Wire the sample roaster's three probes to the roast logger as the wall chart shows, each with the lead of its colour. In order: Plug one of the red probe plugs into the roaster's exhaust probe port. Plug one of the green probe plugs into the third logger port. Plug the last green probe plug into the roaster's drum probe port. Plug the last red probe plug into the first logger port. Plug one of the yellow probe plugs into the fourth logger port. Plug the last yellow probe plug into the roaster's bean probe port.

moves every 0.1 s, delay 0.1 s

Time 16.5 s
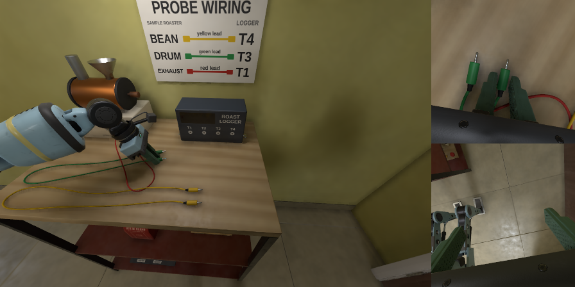C541 R613551257500600500600500493110e630501182 L448595340536593510526500403012e377549277 E504540

L500499500
L500495500
L500490500
L500486500
L500485500
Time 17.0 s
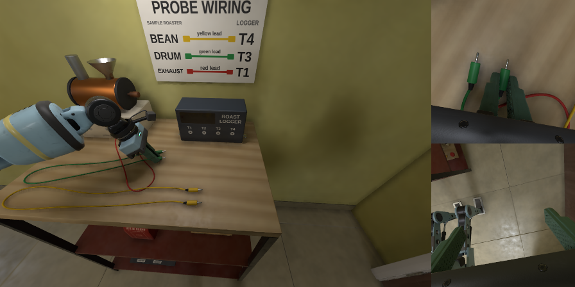C541 R613551257500600500600500493110e630501182 L448592340536593510526500404011e378548277 E504540

L500490500
L500496500
hold
hold
L504496500500497500500
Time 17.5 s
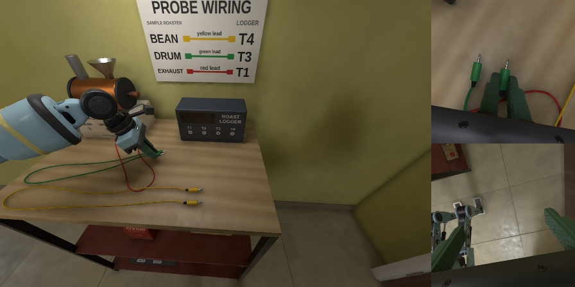C541 R613551257500600500600500493110e630501182 L448588340536593510526500404011e378547277 E504540

L508491501500493500500
L514486503500489500500e505491506
L518484504500486500500e509489509
L522484504500483500500
L525484505500482500500
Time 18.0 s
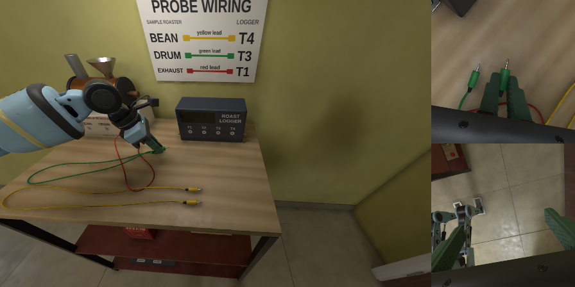C541 R613551257500600500600500493110e630501182 L456581342533593517547500412011e381543281 E504540

L527487505500482500500
L528487505500482500500
L529491505500481500500
L529493506500481500500
L530497506500481500500e527490516
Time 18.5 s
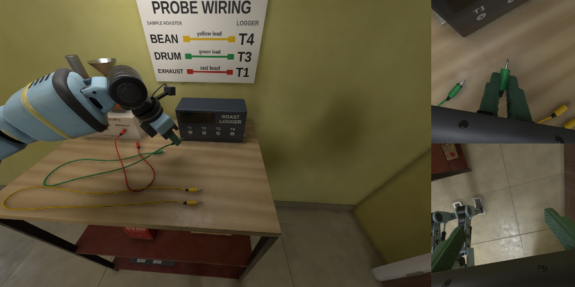C541 R613551257500600500600500493110e630501182 L471576345525593527574500433011e393539290 E504540

L531500507501481500500
L531501506501482500500
L531502506500482500500
L530504507500481500500
L530506507500481500500
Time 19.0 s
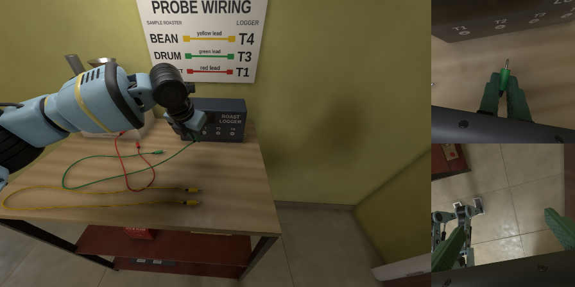C541 R613551257500600500600500493110e630501182 L488576348514593535593500462011e410536298 E504540

L529507508500482500500
L527509510500482500500e538497508
L523510510501484500500
L518510511501487499500
L511512511500493499500
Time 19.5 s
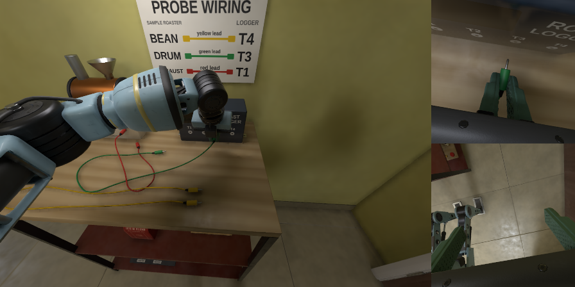C541 R613551257500600500600500493110e630501182 L501581353503593537600500492011e429536302 E504540

L506511510500498500500
L503506506
hold
L500500500
hold
hold
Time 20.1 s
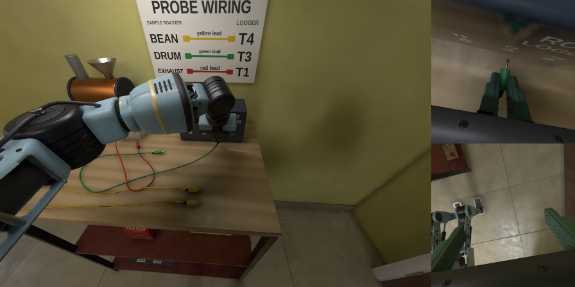C541 R613551257500600500600500493110e630501182 L503584356502593537600500494011e432538302 E504540

hold
L500499503
L499498506
L500498506
L500499505500499500500
L500500505
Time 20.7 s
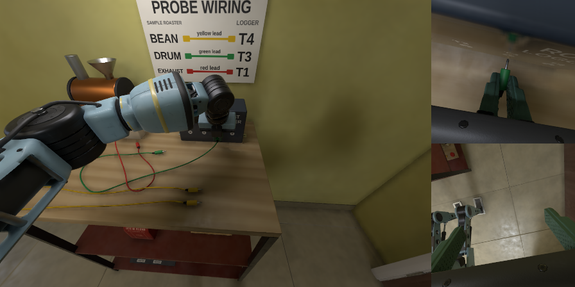C541 R613551257500600500600500493110e630501182 L502584358502593537600500494011e433538302 E504540

L500500506
L500500507
L501500508
L501500509
L500500509
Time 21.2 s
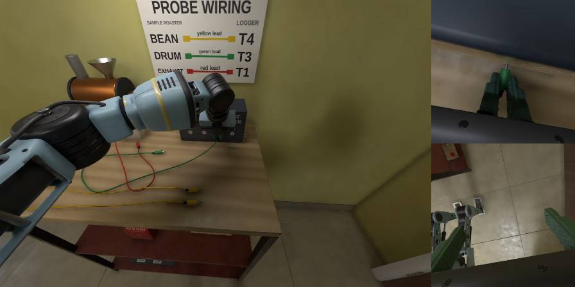C541 R613551257500600500600500493110e630501182 L503584361502593537600500495011e436538302 E504540

L500500509
L500500508
L500500506
hold
L500500504
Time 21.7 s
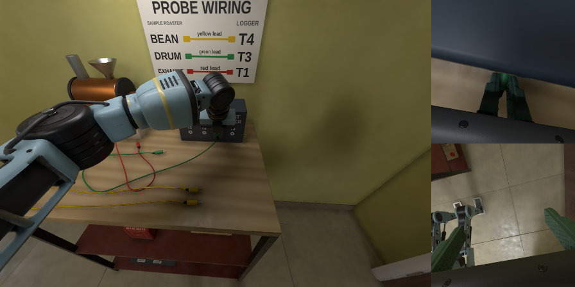C541 R613551257500600500600500493110e630501182 L503584363502593536600500495011e437538302 E504540

L500500501
L500500500
L500500499
hold
hold
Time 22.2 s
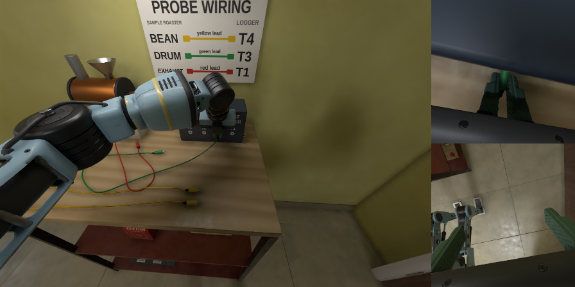C541 R613551257500600500600500493110e630501182 L502584362502593537600500495011e435538302 E504540

L500500499500500500522
hold
hold
hold
L498496497500501500500
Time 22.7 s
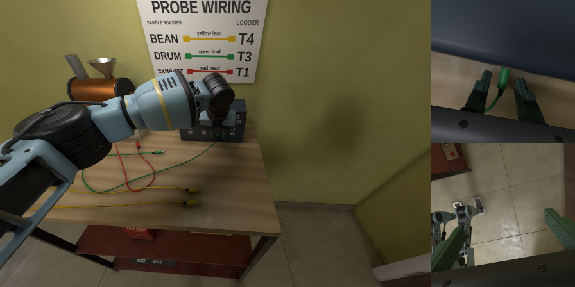C541 R613551257500600500600500493110e630501182 L503584362502593537600500495033e435538302 E504540

L496488492
L492483487500505500500
L486485482500512500500e471490497
L479490479500516500500
L476496478499518500500
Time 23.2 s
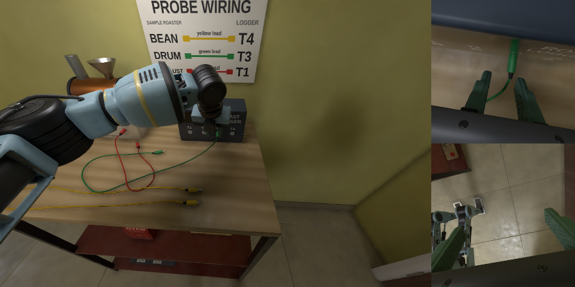C541 R613551257500600500600500493110e630501182 L496577354508593537598500480033e423535301 E504540

L474499479499519500500
L472501481500519500500
L469502485500519500500
L468503489499519500500
L466502493499518500500
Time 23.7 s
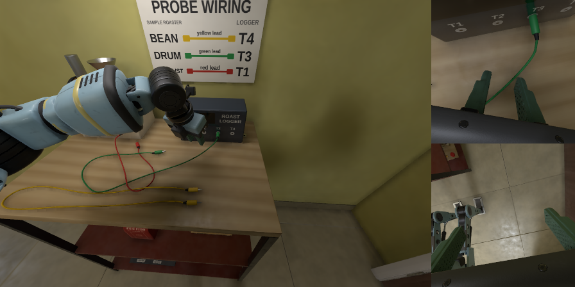C541 R613551257500600500600500493110e630501182 L481577345520593532585500447033e401538294 E504540

L466502497500518500500e468504483
L466502500500519500500e471503483
L466503502500519500500
L466503504499518500500
L466502505500518500500
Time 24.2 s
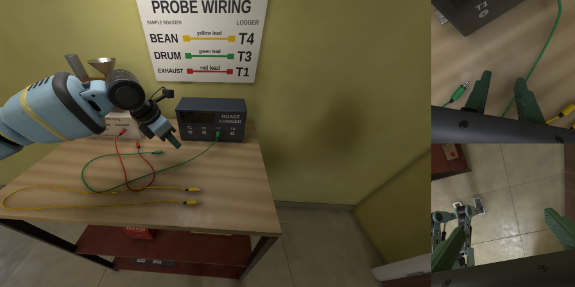C541 R613551257500600500600500493110e630501182 L462578345530593523562500421033e387541285 E504540

L466503505500519500500
L466504505500519500500
L468507506500518500500
L471511506500517501500
L479514505500514501500e497503497
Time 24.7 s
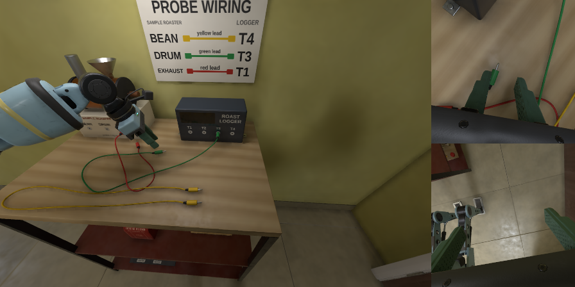C541 R613551257500600500600500493110e630501182 L445582348536593512532500405033e381544280 E504540

L489515504500509500500
L496512502500504500500
hold
hold
hold
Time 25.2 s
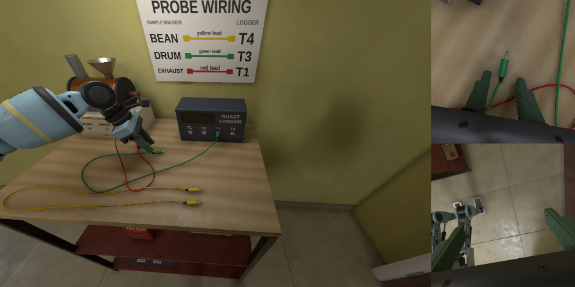C541 R613551257500600500600500493110e630501182 L442586349537593509524500403033e380546280 E504540

L503507501
L506513502
L507515502
L506512502
L504510501
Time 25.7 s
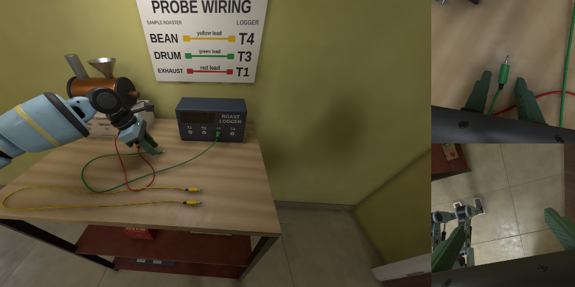C541 R613551257500600500600500493110e630501182 L445592350537593509524500403033e382548281 E504540

L503507500
L502505500
hold
hold
L500500500500500500467
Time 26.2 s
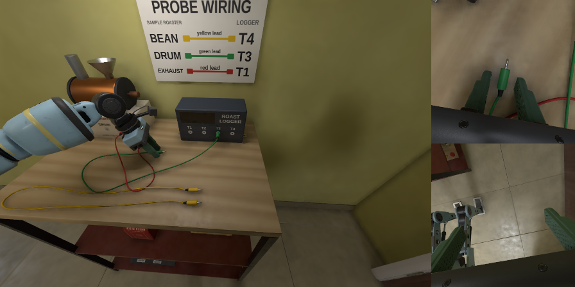C541 R613551257500600500600500493110e630501182 L445594350536593509524500403033e382549281 E504540

hold
hold
hold
L500499500
L500495500
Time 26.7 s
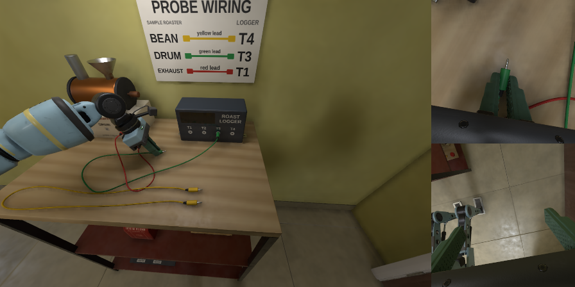C541 R613551257500600500600500493110e630501182 L445594350536593508524499403011e382549281 E504540

L500490500
L500485500
L500484500
L500489501
hold
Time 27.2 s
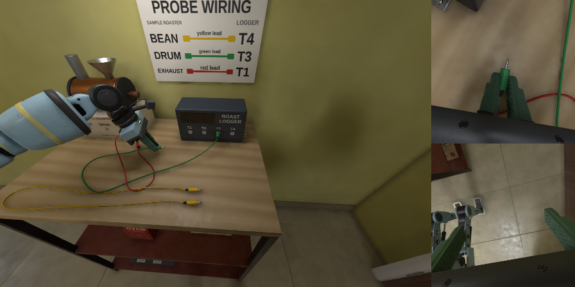C541 R613551257500600500600500493110e630501182 L445588350536593509524500403011e383547282 E504540

L499500500
hold
hold
hold
L496496500500496500500
L491491500500492500500
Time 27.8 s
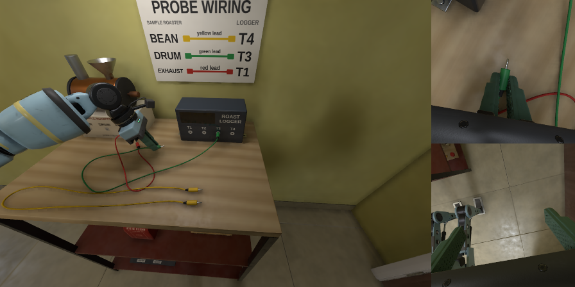C541 R613551257500600500600500493110e630501182 L445588350536593509524499403011e382547281 E504540

L485485500500489500500e489490490
L481482500500486500500
L475482500500483500500
L472484499500482500500
L469486500500481500500
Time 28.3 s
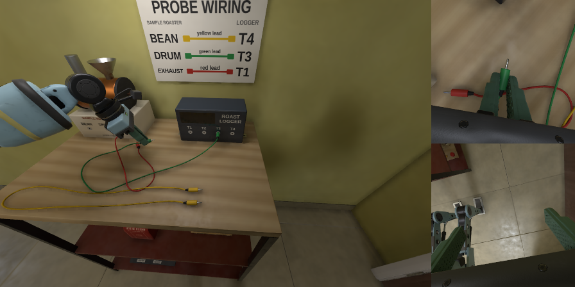C541 R613551257500600500600500493110e630501182 L435579350533593518548500412011e375542275 E504540

L468489500500481500500
L467493500500481500500
L467496499500481500500
L466499500500482501500
L465501500500482501500e489497484
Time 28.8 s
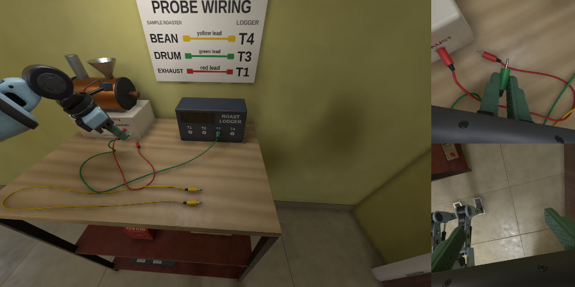C541 R613551257500600500600500493110e630501182 L417575349525593529576500435011e368541266 E504540

L465503500500481500500e490497485
L466503500500481500500e491498486
L466505503500481500500
L467507506500481500500
L471508511500481500500
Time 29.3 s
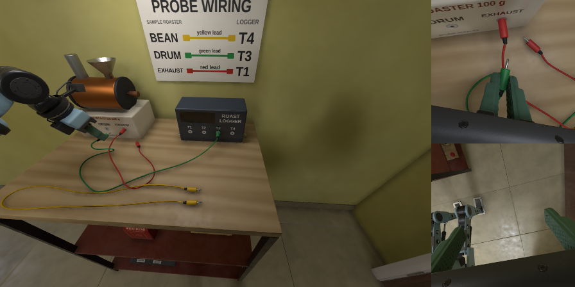C541 R613550257500600500600500493110e630501182 L399576350513593535594500465011e364540260 E504541

L474510516500482501500
L482511519500484501500
L489511520500487500500
L495509519500492500500
L499507516
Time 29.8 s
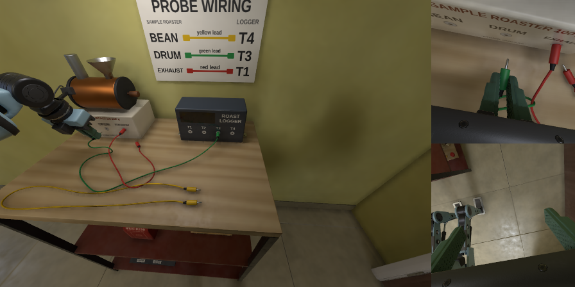C541 R613550257500600500600500493110e630501182 L388582360502593537600500494011e368542266 E504540

L500504510
hold
hold
hold
hold
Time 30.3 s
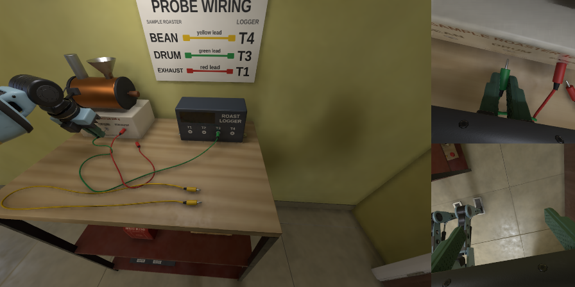C541 R613550257500600500600500493110e630501182 L388583362502593537600500495011e369542268 E504540

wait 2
L500500503
L499499505
L500499506
L500499505
L500500505
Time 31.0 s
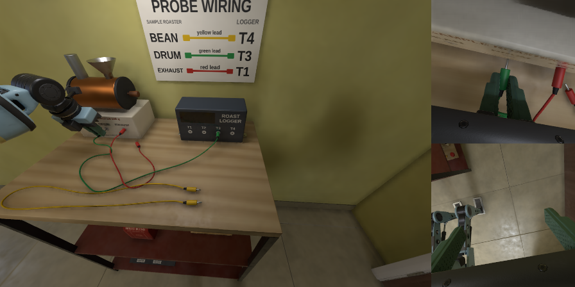C541 R613550257500600500600500493110e630501182 L388583365502593537600500495011e371542269 E504540

L500500505
L500500507
L501500508
L500500509
L500500509
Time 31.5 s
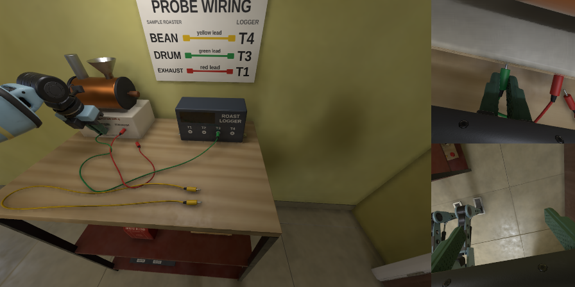C541 R613550257500600500600500493110e630501182 L388583368502593536600500494011e373542273 E504540

L500501509
L500501508
L500501506
hold
L500500503
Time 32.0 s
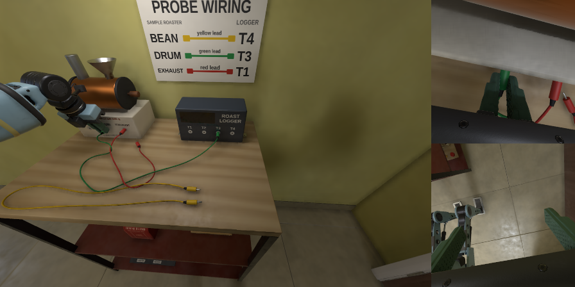C541 R613550257500600500600500493110e630501182 L388583369502593536600500494011e374542274 E504540

L500500501
L500500500
L500500499
hold
hold
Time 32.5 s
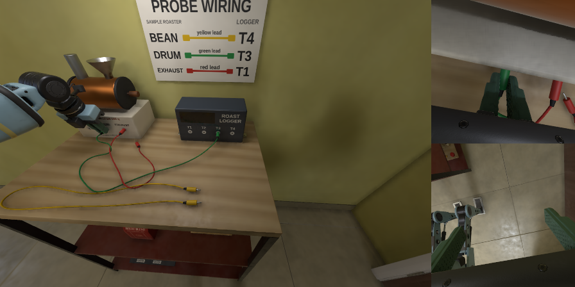C541 R613550257500600500600500493110e630501182 L388583368502593537600500495011e373542273 E504540

hold
hold
L500500499500500500522
hold
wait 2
L502496498
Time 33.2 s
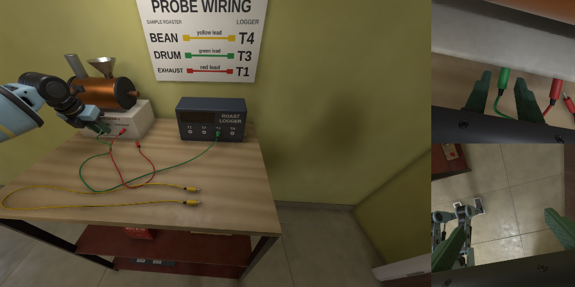C541 R613550257500600500600500493110e630501182 L388583368502593537600500495033e373542273 E504540

L505488494500499500500
L512484490500494500500e496490494
L522487488500488500500
L529492488500484500500
L532498490500482500500
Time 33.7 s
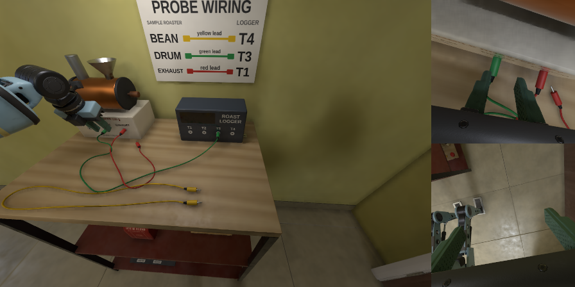C541 R613551257500600500600500493110e630501182 L395578364497593537600500507033e372540272 E504540

L534501491500482500500
L534503491500481500500
L534504491500481500500
L534506491499481500500
L532509493499482500500e518499517
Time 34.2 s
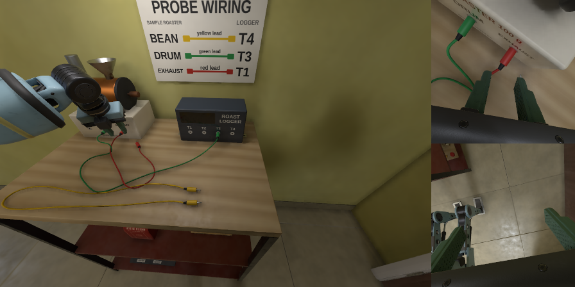C541 R613551257500600500600500493110e630501182 L413579359485593534591500540033e379540279 E504540

L529512495500483500500
L521514496500486500500
L511516499500491499500
L503512501500495499500
hold
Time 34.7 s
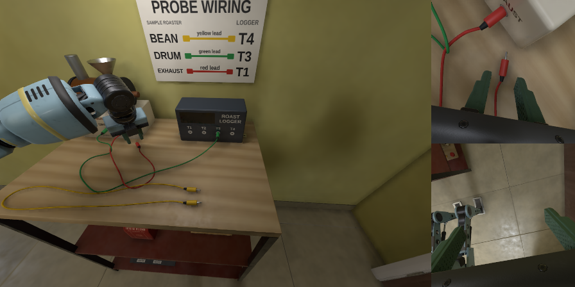C541 R613551257500600500600500493110e630501182 L424586357477593529579500562033e385542284 E504540

L500501500
hold
hold
L498506502
L496512504
L496514505
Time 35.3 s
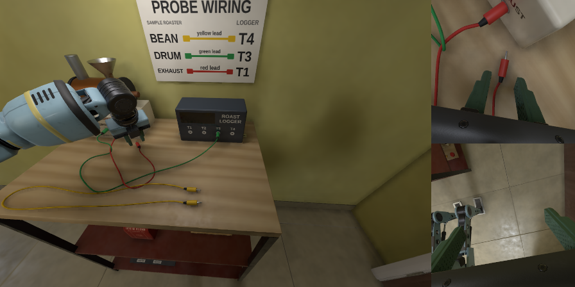C541 R613551257500600500600500493110e630501182 L424588358477593529578500562033e385543284 E504540

L497513504
L498510503
L498507502500499500500
L499504501
L500502501
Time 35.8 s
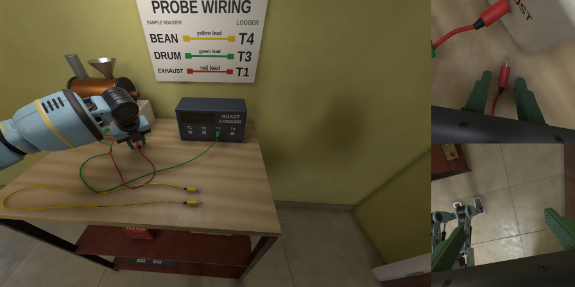C541 R613551257500600500600500493110e630501182 L422594359477593529578500563033e386545284 E504540

L500501500
hold
L500500500
L500500501500500500467
hold
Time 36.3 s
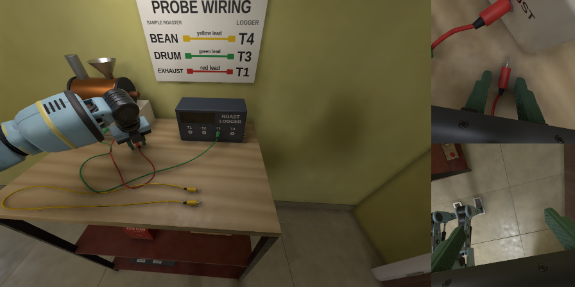C541 R613551257500600500600500493110e630501182 L422594360477593529578500563025e386545284 E504540

hold
hold
L500499499
L500495499
L500490500
